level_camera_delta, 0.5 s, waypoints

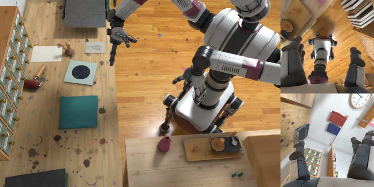R -12 841 776, 12 7 -99, 47 -88 -1, 126, tips 0 -76 145, 23 100 131, 0 74 147, -23 100 131. L 319 919 646, 0 100 0, -78 0 63, 126, tips 0 76 145, 23 -74 147, 0 -74 147, -23 -74 147. Camera 1189, 8 83 55, 99 -10 0

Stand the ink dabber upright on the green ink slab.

R357414587402575512500t500500500i500503497m500500500r500503497 L500500500500500500500
